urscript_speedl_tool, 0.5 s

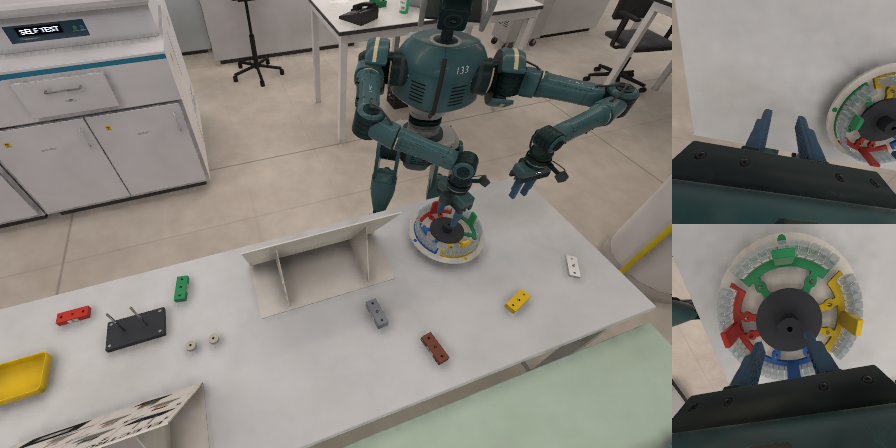R 361 827 749, 1 100 0, 44 0 -90, 56. L 597 787 816, 0 100 0, -95 0 -33, 34. Base. Camera 937, 0 76 65, 100 -1 0

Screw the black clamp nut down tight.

speedl(in_tool([-0.062, -0.110, -0.183, 0.00, 0.00, 0.00]), a=5) # right
rq_move(90) # right
speedl(in_tool([0.000, 0.000, 0.000, 0.00, 0.00, 0.00]), a=5) # left
rq_move(177) # left
set_base([0.000, 0.000, 0.000])
